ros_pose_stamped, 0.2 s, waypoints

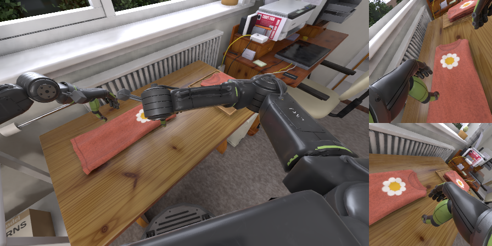R 456 -42 97, 11 7 -99, 86 -50 6, 54, tips 15 12 124, 21 81 125, 4 81 125, -12 82 121, -27 83 109. L 543 175 89, -5 -12 -99, -80 60 -3, 54, tips 15 -13 124, 21 -81 125, 4 -81 125, -13 -82 122, -28 -84 109. Base. Head -14 52. Camera 96 -17 508, 60 -15 -78, -25 -97 0
right_pose: {position: {x: 0.4556, y: -0.0420, z: 0.0972}, orientation: {x: -0.865, y: -0.498, z: -0.065, w: 0.003}}
right_gripper: {position: 0.0537}
right_thumb: {thumb_x: 0.0146, thumb_y: 0.0123, thumb_z: 0.1243}
right_index: {index_x: 0.0208, index_y: 0.0810, index_z: 0.1251}
right_middle: {middle_x: 0.0036, middle_y: 0.0810, middle_z: 0.1254}
right_ring: {ring_x: -0.0124, ring_y: 0.0817, ring_z: 0.1212}
right_little: {little_x: -0.0272, little_y: 0.0835, little_z: 0.1088}
left_pose: {position: {x: 0.5431, y: 0.1746, z: 0.0892}, orientation: {x: 0.447, y: -0.892, z: 0.042, w: 0.047}}
left_gripper: {position: 0.0535}
left_thumb: {thumb_x: 0.0149, thumb_y: -0.0126, thumb_z: 0.1242}
left_index: {index_x: 0.0209, index_y: -0.0809, index_z: 0.1254}
left_middle: {middle_x: 0.0041, middle_y: -0.0814, middle_z: 0.1254}
left_ring: {ring_x: -0.0127, ring_y: -0.0819, ring_z: 0.1217}
left_little: {little_x: -0.0277, little_y: -0.0838, little_z: 0.1093}
base: {forward: 0.0000, left: 0.0000, turn_left: 0.000}
head: {pan: -0.248, tilt: 0.900}

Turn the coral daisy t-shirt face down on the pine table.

right_pose: {position: {x: 0.4533, y: -0.0195, z: 0.0980}, orientation: {x: -0.883, y: -0.462, z: -0.074, w: 0.009}}
right_gripper: {position: 0.0535}
right_thumb: {thumb_x: 0.0148, thumb_y: 0.0120, thumb_z: 0.1243}
right_index: {index_x: 0.0208, index_y: 0.0812, index_z: 0.1251}
right_middle: {middle_x: 0.0037, middle_y: 0.0811, middle_z: 0.1254}
right_ring: {ring_x: -0.0124, ring_y: 0.0819, ring_z: 0.1213}
right_little: {little_x: -0.0271, little_y: 0.0837, little_z: 0.1088}
left_pose: {position: {x: 0.5482, y: 0.1727, z: 0.0889}, orientation: {x: 0.404, y: -0.912, z: 0.047, w: 0.055}}
left_thumb: {thumb_x: 0.0150, thumb_y: -0.0123, thumb_z: 0.1243}
left_index: {index_x: 0.0209, index_y: -0.0811, index_z: 0.1254}
left_middle: {middle_x: 0.0041, middle_y: -0.0816, middle_z: 0.1254}
left_ring: {ring_x: -0.0127, ring_y: -0.0821, ring_z: 0.1217}
left_little: {little_x: -0.0276, little_y: -0.0840, little_z: 0.1093}
base: {forward: 0.0001, left: 0.0001, turn_left: 0.000}
